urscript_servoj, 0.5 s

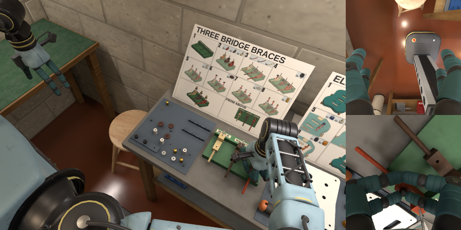R joints 79 73 -95 89 87 -75 -25, 465 -431 889, 0 0 -100, 74 67 0, 0, tips 19 -5 107, 19 5 106, -19 10 109, -19 -10 109. L joints -7 126 13 140 -62 66 -40, 318 250 1047, 0 0 -100, 0 -100 0, 112, tips 19 66 131, 19 -66 131, -19 -66 131, -19 66 131. Torso joints 727. Base. Camera 93 -344 1553, 51 29 -81, 52 -86 2
servoj([1.3872, 1.2686, -1.6663, 1.5559, 1.5186, -1.3025, -0.4417]) # right
rq_move(255) # right
set_thumb([0.019, -0.005, 0.107]) # right
set_index([0.019, 0.005, 0.106]) # right
set_middle([-0.019, 0.010, 0.109]) # right
set_ring([-0.019, -0.010, 0.109]) # right
servoj([-0.1143, 2.2053, 0.2329, 2.4452, -1.0754, 1.1538, -0.6897]) # left
rq_move(0) # left
set_thumb([0.019, 0.066, 0.131]) # left
set_index([0.019, -0.066, 0.131]) # left
set_middle([-0.019, -0.066, 0.131]) # left
set_ring([-0.019, 0.066, 0.131]) # left
set_torso([0.727])
set_base([0.000, 0.000, 0.0000])

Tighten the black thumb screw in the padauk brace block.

servoj([1.3862, 1.2684, -1.6667, 1.5549, 1.5196, -1.3016, -0.4392]) # right
rq_move(220) # right
set_thumb([0.019, -0.016, 0.109]) # right
set_index([0.019, 0.016, 0.109]) # right
set_middle([-0.019, 0.017, 0.109]) # right
set_ring([-0.019, -0.017, 0.109]) # right
set_base([0.000, 0.000, -0.0002])
